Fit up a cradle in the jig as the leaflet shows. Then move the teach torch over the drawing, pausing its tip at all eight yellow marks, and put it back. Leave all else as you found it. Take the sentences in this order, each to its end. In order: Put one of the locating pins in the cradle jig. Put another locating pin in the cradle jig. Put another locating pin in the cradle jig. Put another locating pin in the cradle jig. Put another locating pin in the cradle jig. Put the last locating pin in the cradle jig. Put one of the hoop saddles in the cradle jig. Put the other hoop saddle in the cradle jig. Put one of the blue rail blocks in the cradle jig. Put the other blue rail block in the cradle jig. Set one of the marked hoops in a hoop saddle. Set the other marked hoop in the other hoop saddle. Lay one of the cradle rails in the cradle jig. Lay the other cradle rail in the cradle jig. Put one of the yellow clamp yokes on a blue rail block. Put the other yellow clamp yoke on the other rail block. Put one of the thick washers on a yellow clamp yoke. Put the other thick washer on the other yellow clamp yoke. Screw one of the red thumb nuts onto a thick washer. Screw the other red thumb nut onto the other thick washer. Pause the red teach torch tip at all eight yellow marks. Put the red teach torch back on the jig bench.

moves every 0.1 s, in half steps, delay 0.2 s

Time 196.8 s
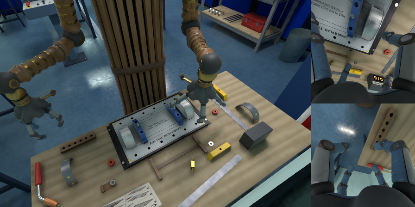C548 R356666370500600500506500400095t500443679i557500678m500558678r443500679e384603469 L548667391494600507490492599143t500583679i643500660m500421679r358500662e543608489

L622498522497480495500r497500497
L622494522497480493500i503500497
L620494522497482493500
L619494519495482495500r497500497
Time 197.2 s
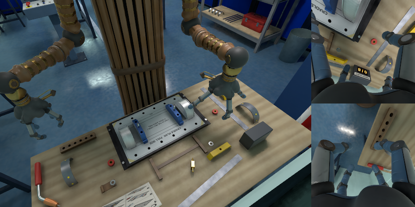C548 R356666370500600500506500400095t500443679i557500678m501558678r443500679e384603469 L575667396496600505475495597149t500584679i646500657m500416679r356500659e543608489

L619496519495482495500
L618500521497484495500r496500496
L610510521499486496500
L594522518499488496500
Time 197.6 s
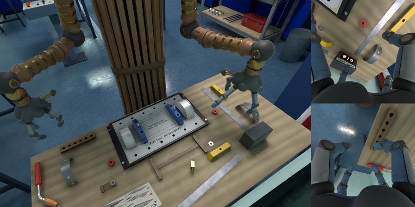C548 R356666370500600500506500400095t500443679i557500678m501558678r443500679e384603469 L599666400497600502463498593149t500584679i646500657m500416679r357500660e541609482

L561538512499492494500
L533542508499494494500
L514524503
hold
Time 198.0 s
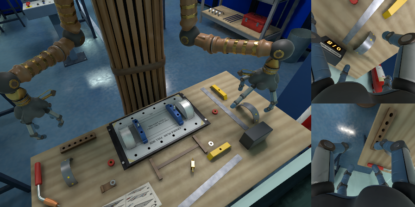C548 R357666370500600500506500400095t500443679i557500678m501558678r443500679e384603470 L619671403498600500455499589149t500584679i646500657m500416679r357500660e539611467

hold
hold
hold
L500520500
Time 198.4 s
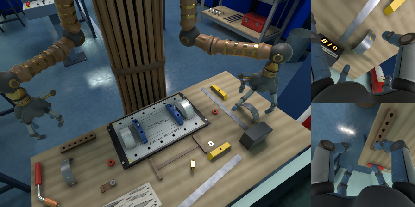C548 R356666370500600500506500400095t500443679i557500678m500558678r443500679e384603470 L621674404500600500454500589149t500584679i646500657m500416679r357500660e539611467

L500542498
L500556498
L498562500
L498562501
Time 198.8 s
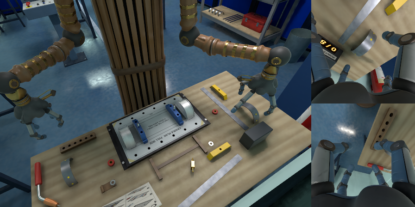C548 R356666370500600500506500400095t500443679i557500678m501558678r443500679e384603470 L621680403500600500454500589149t500584679i646500657m500416679r357500660e539611466

L497558503
L500548502
L500536500
L500518500
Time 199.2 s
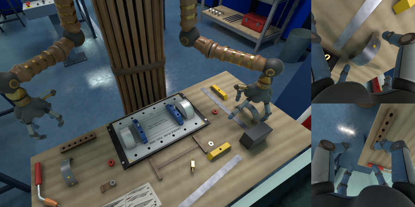C548 R356666370500600500506500400095t500443679i557500678m501558678r443500679e384603470 L621693403500600500454499589149t500584679i646500657m500416679r357500660e538611465

hold
hold
hold
L500502502498498500500
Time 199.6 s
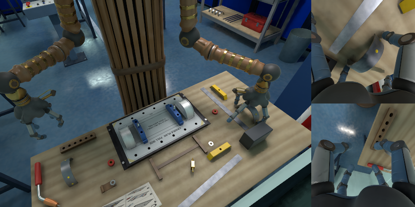C548 R356666370500600500506500400095t500443679i557500678m500558678r443500679e384603470 L621698403500600500454500589149t500584679i646500657m500416679r357500660e538611464

L501504502
L501504502
L500504500
hold
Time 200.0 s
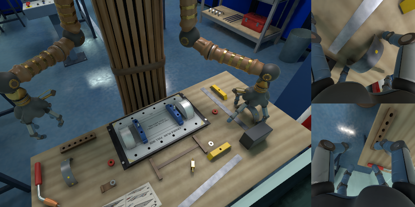C548 R356666370500600500506500400095t500443679i557500678m501558678r443500679e384603470 L621698403500600499453501588149t500584679i646500657m500416679r357500660e538611464

hold
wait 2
Lt500497500m500502500r497500497
Lt500495500m500505500
Lr497500497
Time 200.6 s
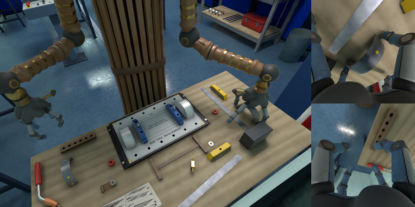C548 R356666370500600500506500400095t500443679i557500678m501558678r443500679e384603470 L621699403500600499453501588149t500584679i646500657m500416679r357500660e538611464

Lt500497500m500505500
Lm500505500
Lt500498500m500505500
Lt500498500m500505500
